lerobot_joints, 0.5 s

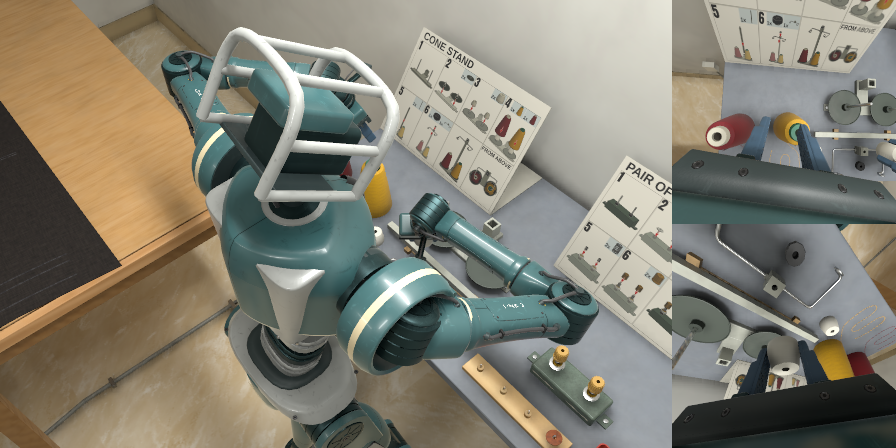R joints 66 23 -91 122 -134 76 51, 351 35 131, 28 33 -90, -76 65 0, 39. L joints 60 82 -63 132 -110 71 42, 405 299 227, 42 -9 -90, -17 -98 2, 39. Torso joints 477. Base. Camera -283 -577 1271, 35 52 -78, 79 -61 -6
{"right_j1.pos": 65.9, "right_j2.pos": 23.2, "right_j3.pos": -90.9, "right_j4.pos": 121.9, "right_j5.pos": -133.9, "right_j6.pos": 76.0, "right_j7.pos": 50.9, "right_grip.pos": 36, "left_j1.pos": 60.3, "left_j2.pos": 81.9, "left_j3.pos": -62.5, "left_j4.pos": 132.4, "left_j5.pos": -110.2, "left_j6.pos": 71.2, "left_j7.pos": 42.3, "left_grip.pos": 35, "t1.pos": 477.0, "forward.pos": 0.0, "left.pos": 0.0, "turn_left.pos": 0.0}

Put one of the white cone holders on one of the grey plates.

{"right_j1.pos": 70.9, "right_j2.pos": 40.3, "right_j3.pos": -86.9, "right_j4.pos": 121.2, "right_j5.pos": -122.4, "right_j6.pos": 68.7, "right_j7.pos": 36.5, "right_grip.pos": 25, "left_j1.pos": 60.3, "left_j2.pos": 81.8, "left_j3.pos": -62.5, "left_j4.pos": 132.3, "left_j5.pos": -110.2, "left_j6.pos": 71.2, "left_j7.pos": 42.3, "left_grip.pos": 35, "t1.pos": 477.0, "forward.pos": 0.0, "left.pos": -0.1, "turn_left.pos": 0.0}
